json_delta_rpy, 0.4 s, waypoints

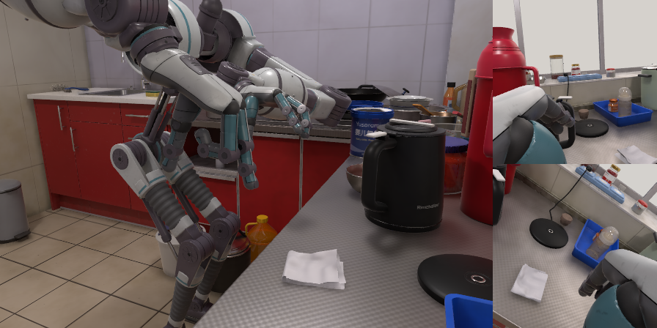R 551 -686 986, -5 0 -100, 100 0 -5, 82, tips 21 -13 152, 21 124 154, 9 55 93. L 515 -372 966, 34 -55 -77, -92 -1 -40, 119, tips 21 14 152, 30 -130 154, 6 -130 154. Camera 835 -1131 1141, -43 86 -27, 89 45 -2

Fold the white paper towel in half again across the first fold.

{"done": true}
